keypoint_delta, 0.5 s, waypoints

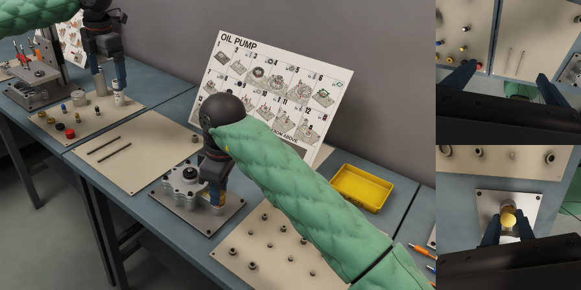R 16 544 526, -1 100 0, -38 0 -92, 29. L -282 406 818, -1 100 0, 77 0 -64, 110. Base. Camera 1388, 2 61 79, 100 -3 0

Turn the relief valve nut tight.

R500500500506501516495501486 L500500500 B500500500
